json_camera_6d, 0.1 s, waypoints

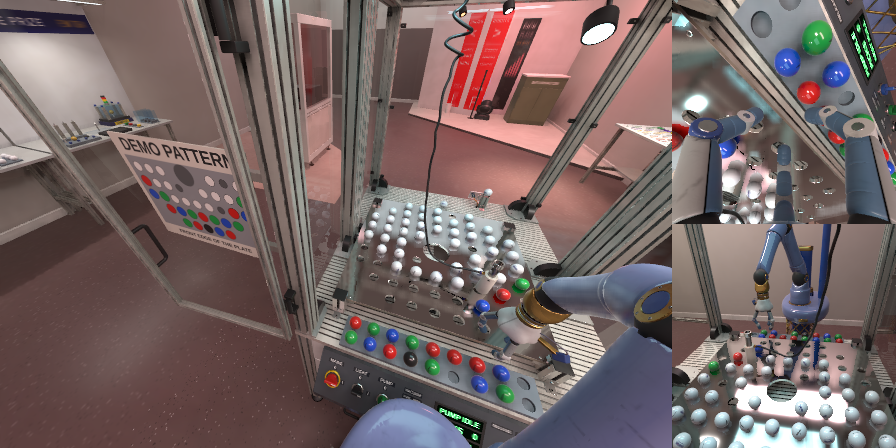R 454 329 633, -2 73 69, -100 1 -4, 54, tips 0 -35 147, 30 18 146, -30 18 147. Base. Head 20 39. Camera 778, 0 -78 -63
{"arm": {"position": [0.454, 0.329, 0.633], "rotation": [0.033, 0.687, -0.726, -0.999, 0.007, -0.039], "gripper": 0.054, "thumb": [0.000, -0.035, 0.147], "index": [0.030, 0.018, 0.146], "middle": [-0.030, 0.018, 0.147]}, "base": [0.000, 0.000, 0.000], "head": [0.351, 0.680]}

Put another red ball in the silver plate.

{"arm": {"position": [0.381, 0.346, 0.640], "rotation": [0.084, 0.667, -0.740, -0.996, 0.043, -0.075], "gripper": 0.054, "thumb": [0.000, -0.035, 0.147], "index": [0.030, 0.018, 0.146], "middle": [-0.030, 0.018, 0.147]}, "base": [0.000, 0.000, 0.000], "head": [0.332, 0.692]}
